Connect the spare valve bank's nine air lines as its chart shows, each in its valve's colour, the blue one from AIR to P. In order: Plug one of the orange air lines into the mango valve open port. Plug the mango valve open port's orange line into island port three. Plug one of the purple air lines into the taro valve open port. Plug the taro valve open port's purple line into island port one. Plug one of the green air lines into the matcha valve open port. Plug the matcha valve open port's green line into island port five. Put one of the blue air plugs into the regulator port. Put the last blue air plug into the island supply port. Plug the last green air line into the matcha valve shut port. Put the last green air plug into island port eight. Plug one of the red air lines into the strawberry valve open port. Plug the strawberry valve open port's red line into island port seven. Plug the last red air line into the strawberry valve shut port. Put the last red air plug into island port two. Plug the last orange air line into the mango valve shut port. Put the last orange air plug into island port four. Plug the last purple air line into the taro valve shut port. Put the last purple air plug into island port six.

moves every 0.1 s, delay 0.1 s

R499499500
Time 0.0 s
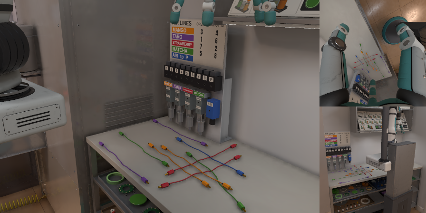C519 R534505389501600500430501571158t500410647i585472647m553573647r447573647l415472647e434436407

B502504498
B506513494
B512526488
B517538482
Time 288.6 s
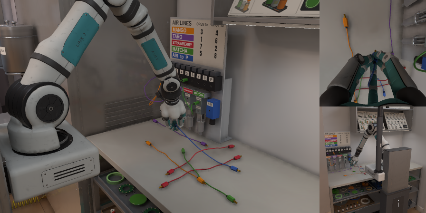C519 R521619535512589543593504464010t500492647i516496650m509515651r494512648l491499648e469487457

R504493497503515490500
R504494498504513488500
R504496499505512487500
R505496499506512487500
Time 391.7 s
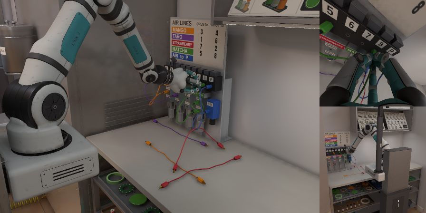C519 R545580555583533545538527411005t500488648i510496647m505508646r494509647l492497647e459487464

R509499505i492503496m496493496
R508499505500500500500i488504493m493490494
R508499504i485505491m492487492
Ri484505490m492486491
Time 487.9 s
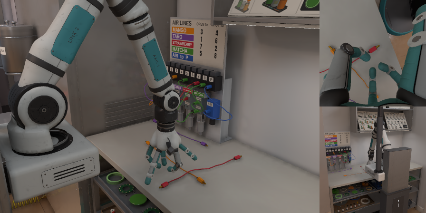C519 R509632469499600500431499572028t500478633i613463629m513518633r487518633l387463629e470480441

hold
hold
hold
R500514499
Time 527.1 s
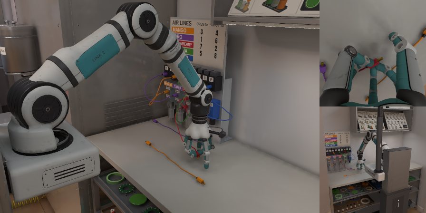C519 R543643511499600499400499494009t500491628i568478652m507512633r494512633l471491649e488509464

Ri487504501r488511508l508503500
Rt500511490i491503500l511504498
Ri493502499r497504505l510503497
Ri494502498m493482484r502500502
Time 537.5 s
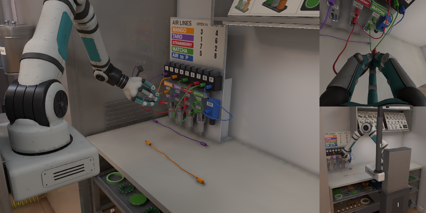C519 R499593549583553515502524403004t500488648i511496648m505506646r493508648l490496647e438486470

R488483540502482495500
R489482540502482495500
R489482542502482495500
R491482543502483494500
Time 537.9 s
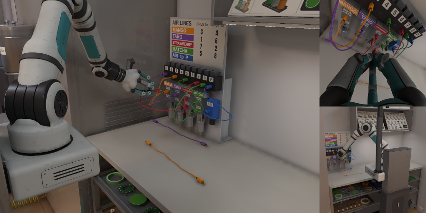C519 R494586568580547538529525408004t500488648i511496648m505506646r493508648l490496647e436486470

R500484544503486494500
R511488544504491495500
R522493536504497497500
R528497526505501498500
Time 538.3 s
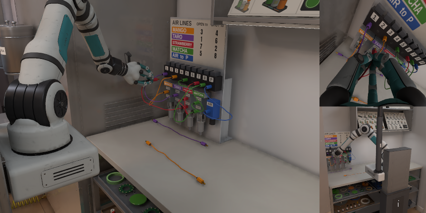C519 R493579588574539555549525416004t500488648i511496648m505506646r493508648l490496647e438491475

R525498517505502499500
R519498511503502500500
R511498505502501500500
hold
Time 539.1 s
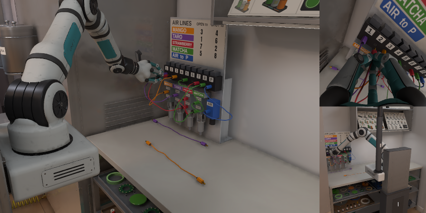C519 R505579598576534556548529417004t500488648i511496648m505506646r493508648l490496647e443498481

R504500503500501500500
R505501503
R504500503
R504498502
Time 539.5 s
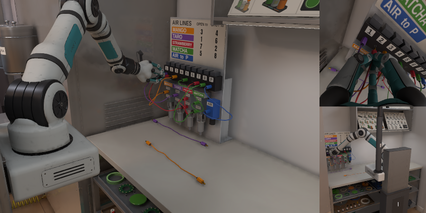C519 R506579600576534555547529417004t500488648i511496648m505506646r493508648l490496647e443500483

R503499501
R503499501
R503499501
R504499502
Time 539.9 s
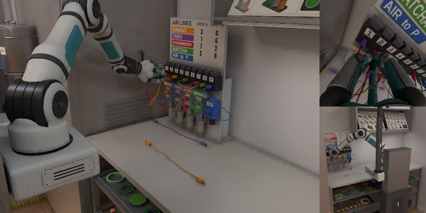C519 R508579602576534555547529417004t500488648i511496648m505506646r493508648l490496647e444501483

R505499502
hold
R502497500
hold
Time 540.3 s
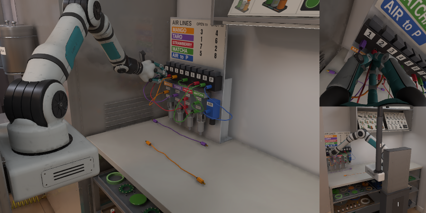C519 R509580602576534555547529417004t500488648i511496648m505506646r493508648l490496647e445502484

hold
R505498501500500501500
R507498503
R508497503
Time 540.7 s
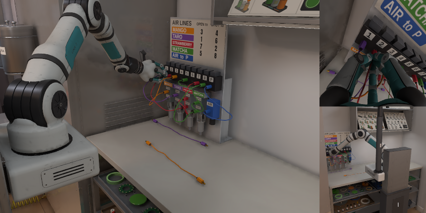C519 R510580603576535555547529417004t500488648i511496648m505506646r493508648l490496647e445502484

R509497504499500501500
R511498505
R512498505m498497498
R510499504
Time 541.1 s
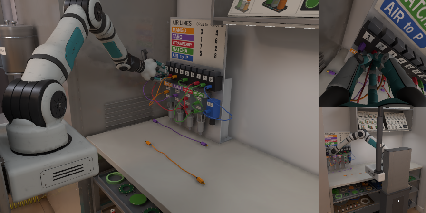C519 R511579604575537554546529416004t500488648i511496648m505506646r493508648l490496647e446503485

Rm497496498
Rm498497498
hold
Rm497496498
R505499501
R502499499
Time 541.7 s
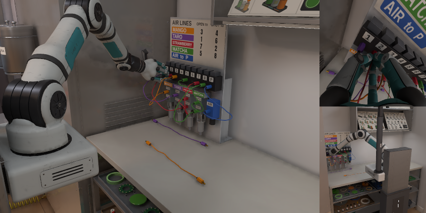C519 R511579604575537554546529416005t500488648i511496648m505506646r493508648l490496647e446504485

R499499497
R497499495m498497498
hold
R498498496
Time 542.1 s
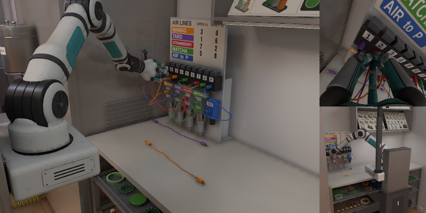C519 R511579604575537554546529416004t500488648i511496648m505506646r494508648l490495647e446502484

hold
hold
hold
Rt500495499i508498501m505507501r497504500l492499501
Rt500489499r495507501
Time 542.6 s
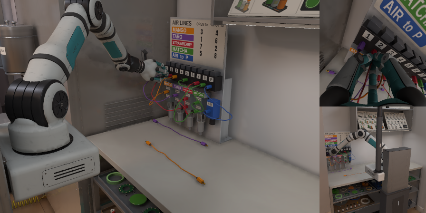C519 R511579603575537554546529416005t500488648i511496648m505506646r494508648l490495647e445502484

Rt500489499i508498500m505507501r495507501l492499500
Rt500488498i508498500m505507500r495507500l492498500
R500499499t500485499i508498500m505507500r495507500l492497500
Rt500487500i508497499m505507500r495507500l492497499
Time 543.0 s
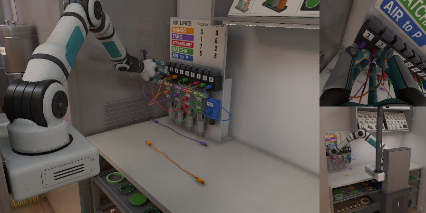C519 R510579603575537554546529416031t500471646i522493648m512516646r487517648l479493647e445502484

Ri508497499m505507499r495507499l492497499
Ri508497499m505508500r495507499l492497499
Ri509497499m506509501r495507499l490497500
Ri506498500m505508501r495507499
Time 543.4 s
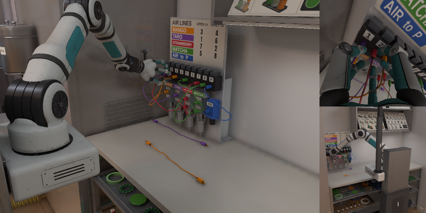C519 R510579603575537554546529416048t500463647i530490647m517523646r482524647l471490646e445502484

hold
hold
hold
R494496494
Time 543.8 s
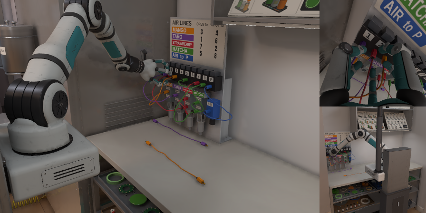C519 R510579603575537554546529416058t500463647i534489647m521530647r478529646l465489646e445502484

R489493490
R486491489
R485493488
R479496484
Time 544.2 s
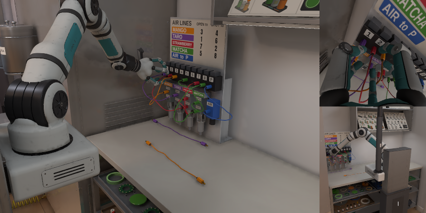C519 R505577600575537555547529416058t500463647i534489647m521530647r478530646l465489646e443499482

R473497479
R469498476
R469499475
R469499476
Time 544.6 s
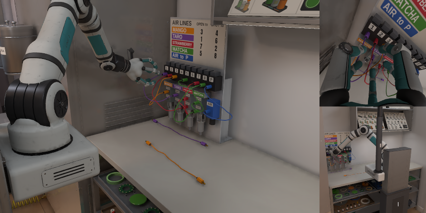C519 R494576591575537555547529416058t500463647i534489647m521530647r478530646l465489646e438492476

R470499478
R475499481
R480499484
R489499491
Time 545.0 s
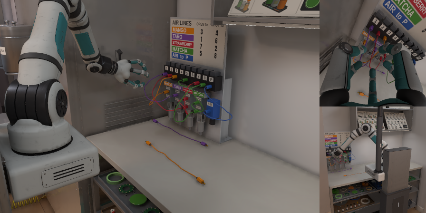C519 R482576583575536555547529416058t500463647i534489647m521530647r478530646l465489646e433487471

R497499496
hold
hold
R501501492503504505500t500495498i533489504m503504498r497505498l468490504
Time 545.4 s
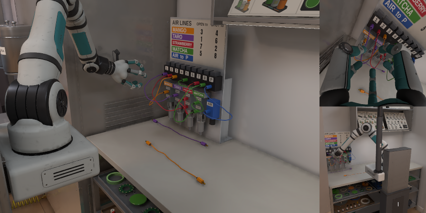C519 R480576581575537554546529416058t500463647i534489647m521530647r478530646l465489646e431486470

R502504484506508511500t500498494i578475482m501502494r499502494l422475483
R503506476509513516500t500503490m499498490r502498490l429477480
R504508470512517520500t500508489m496494489r505494489
R505509468513519521500t500510492i515495489m495493492r506493492
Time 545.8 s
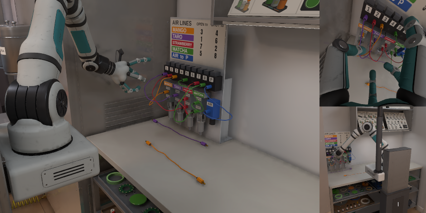C519 R481579574575545548527545415056t500464638i604466636m521529638r479529638l394466635e432484467

R505510468513520521500t500509496m494492496r506492496
R504510469513521520500m494492499r506492499
R504509469513521519500m497495500r503495500
R505509469513522518500t500502500m498497500r502497500
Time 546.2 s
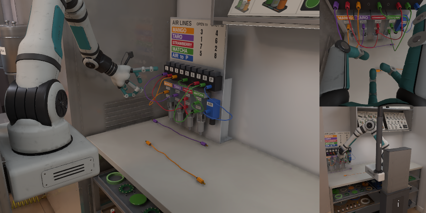C519 R483584560572560536485564425034t500474633i613463629m514520633r486520633l392465633e433480461

R505509469512523517500t500503500
R505509470512524516500t500497501m499499499
R504509470512524516500t500501497i497501503m497496497r503496497l497499497
R504509470512525515500t500502500i499500500m500499500r500499500l495498496
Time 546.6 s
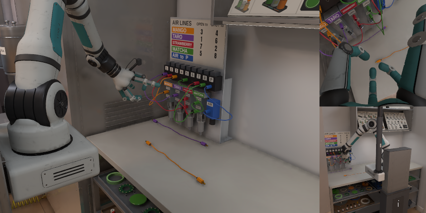C519 R485589547565572525445567451031t500474633i613463629m513518633r487518633l392465633e435477456

R505509471512526514500t500504499i499500500m499499499r501499499l496498496
R505509471511526514500t500506498i496501503m497497498r502497498l499500499
R505508471511526513500t500501501i502500499m501501501r499501501l498499498
R504509471510526512500i502500499
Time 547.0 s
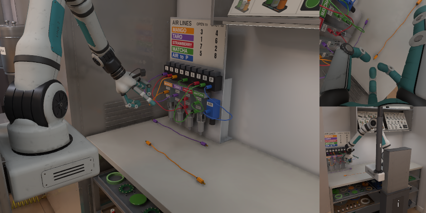C519 R487594534556581515419558490023t500479631i610464631m511515631r489515631l389464631e437475451

R504508472510527512500i502499498
R505509472510528511500
R505508473509528510500m500501500
R504509473509528510500
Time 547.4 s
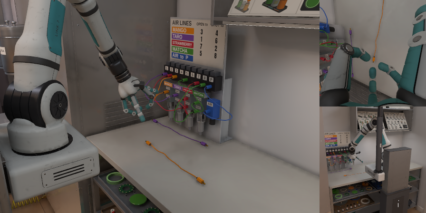C519 R489598522546589507415541533028t500478633i612463629m513517633r487517633l387463629e439473446

R505509474509529509500
R506509476508529509500
R507510479507529508500
R509511481507529508500
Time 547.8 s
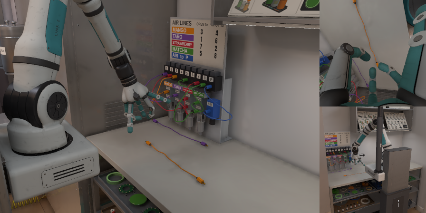C519 R491603512535594501434523572028t500478633i612463629m513518633r487517633l387463629e442472444

R510512483507529507500
R512513485506530506500
R513515487506530506500
R514516490506530506500
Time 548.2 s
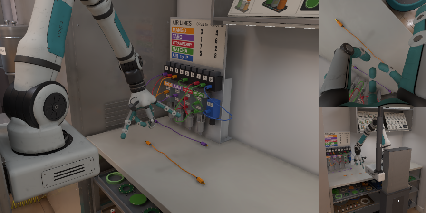C519 R495609505524597497471510595028t500478633i612463629m513518633r487517633l387463629e446473445

R516516492505530506500
R518517494505530505500
R518518495505530505500
R518518496505530505500
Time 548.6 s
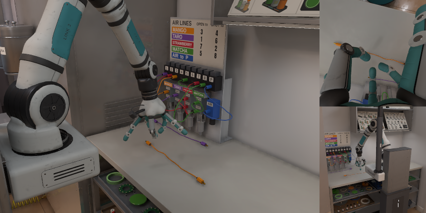C519 R502617502514599496517501599028t500478633i612463629m513518633r487517633l387463629e454477449

R519518497504531504500
R519519497504531504500
R519519496504530504500
R517517496503527503500
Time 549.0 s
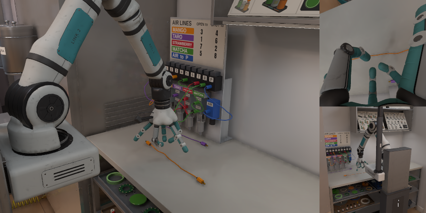C519 R510626501505600498560498580028t500478633i612463629m513518633r487517633l387463629e464483454

R515514497503523503500
R511511497502518502500
R508507497501514501500
R504503498501507500500
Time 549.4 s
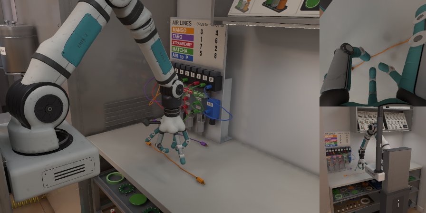C519 R516632500501600500583499556028t500478633i612463629m513518633r487517633l387463629e471488456

R501501499501502500500
hold
R500499499
B500501500
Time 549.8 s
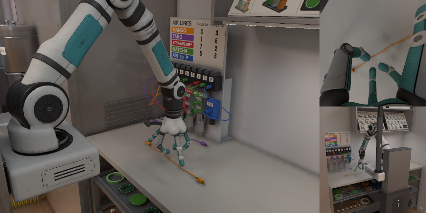C519 R517633500501600501585499552028t500478633i612463629m513518633r487517633l387463629e473489456

B500507500
B500518500
B500530500
B501542500
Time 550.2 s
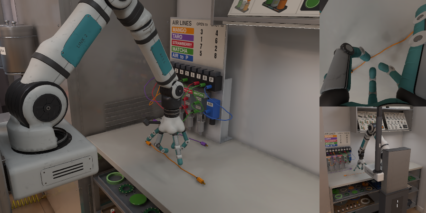C519 R513633506500600501585499553028t500478633i612463629m513518633r487517633l387463629e468489462

B501551501
B501556501
B501558500
B501558500
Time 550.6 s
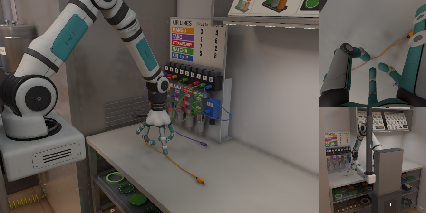C519 R501633523501600501585499553028t500478633i612463629m513518633r487517633l387463629e458489476

B500555501
B500549501
B500540500
B501530500
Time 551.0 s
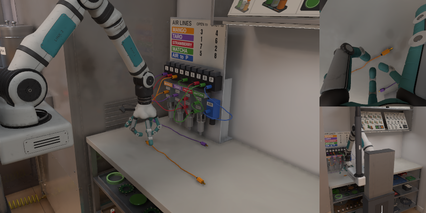C519 R487633543501600500585499553028t500478633i612463629m513518633r487517633l387463629e444489496

B501517500
hold
hold
hold
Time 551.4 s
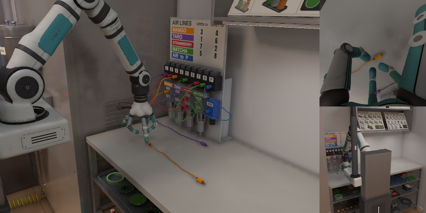C519 R484633547501600501585499553028t500478633i612463629m513518633r487517633l387463629e440489503

hold
hold
hold
hold
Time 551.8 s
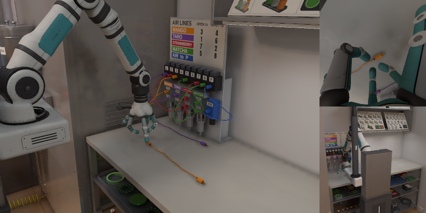C519 R484633547501600501585499553028t500478633i612463629m513518633r487517633l387463629e440489503

hold
R509499503
R517499508
R519500509500500501500
R516499507
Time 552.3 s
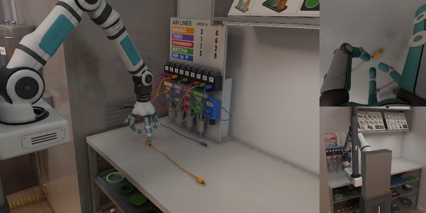C519 R489633550500600501585499553028t500478633i612463629m513518633r487517633l387463629e443492504

R509499503
hold
hold
hold
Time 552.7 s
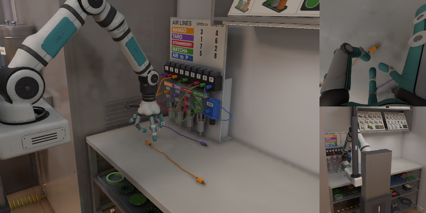C519 R492633552500600501585500553028t500478633i612463629m513518633r487517633l387463629e444493505

R500514499
R500529499
R500535499
R499532499
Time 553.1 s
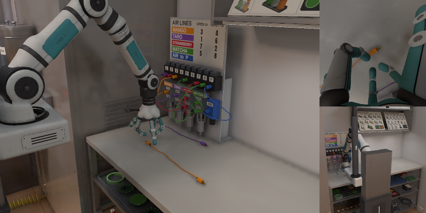C519 R492639552500600500585500553028t500478633i612463629m513518633r487517633l387463629e446497507

R499522499
R499512499
hold
R500501498
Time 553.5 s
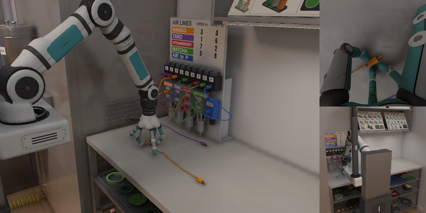C519 R492650552500600500585500553028t500478633i612463629m513518633r487517633l387463629e450503511

hold
hold
Rt500502500m499499500r501499500
Rt500506500m497496500r503496500
hold
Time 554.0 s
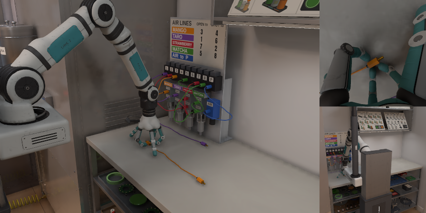C519 R492650552500600501585500553028t500478633i612463629m513518633r487517633l387463629e450504511

Rt500505500m497496500r503496500
Rt500505500m497496500r503496500
Rt500501500m497496500r502498500
Rt500504496i500501501m498497497r502497497l501501501
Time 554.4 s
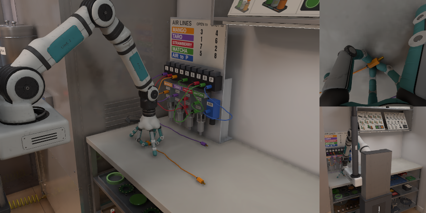C519 R492650552500600501585500553017t500484634i612463629m509513633r490513633l387463629e450504511

Rt500512489i496502503m494491491r506491491l503501503
Rt500519484i494502505m491487486r510486486l506502505
Rt500519484i494502505m491486487r510485486l506502505
R500498499i494502505l506502505
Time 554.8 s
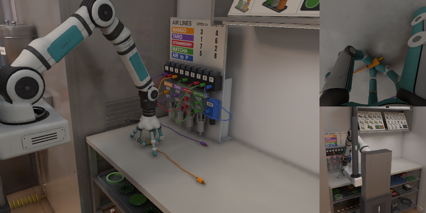C519 R492650552500600501585500553012t500487631i609465632m507512631r493512631l390464632e450504511

R500495499i494502505m492485487l506502505
R499492499500501500500t500516486i494502504m492484486r508484486l506502505
R498489500500506500500i494502504l506502504
R498487501500511500500t500516487i493502504
